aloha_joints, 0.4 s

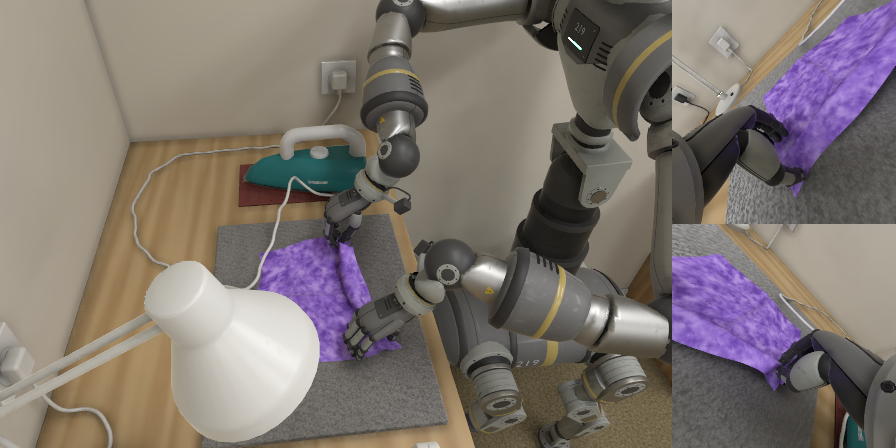R joints 91 3 -115 88 48 -67 101, 544 108 949, -1 1 -100, 100 3 -1, 0, tips 15 44 100, 17 54 105, 3 43 104, -11 45 102, -24 47 92. L joints 15 50 -20 110 30 -67 36, 520 315 925, 1 0 -100, -100 -8 -1, 47, tips 13 -9 105, 18 -69 105, 3 -70 105, -11 -70 102, -23 -72 92. Torso joints 307. Camera 642 781 1633, -9 -72 -69, -99 12 1
[0.258, 0.874, -0.349, 1.921, 0.530, -1.170, 0.626, 0.59, 0.013, -0.009, 0.105, 0.018, -0.069, 0.105, 0.003, -0.070, 0.105, -0.011, -0.070, 0.102, -0.023, -0.072, 0.092, 1.582, 0.050, -1.999, 1.531, 0.840, -1.161, 1.762, 0.00, 0.015, 0.044, 0.100, 0.017, 0.054, 0.105, 0.003, 0.043, 0.104, -0.011, 0.045, 0.102, -0.024, 0.047, 0.092, 0.307]

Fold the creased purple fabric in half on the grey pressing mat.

[0.254, 0.866, -0.351, 1.911, 0.515, -1.163, 0.632, 0.59, 0.013, -0.010, 0.105, 0.017, -0.070, 0.105, 0.003, -0.070, 0.106, -0.011, -0.070, 0.102, -0.023, -0.072, 0.092, 1.582, 0.048, -1.999, 1.529, 0.841, -1.161, 1.760, 0.00, 0.016, 0.057, 0.092, 0.017, 0.043, 0.101, 0.004, 0.038, 0.102, -0.011, 0.045, 0.102, -0.023, 0.047, 0.092, 0.307]
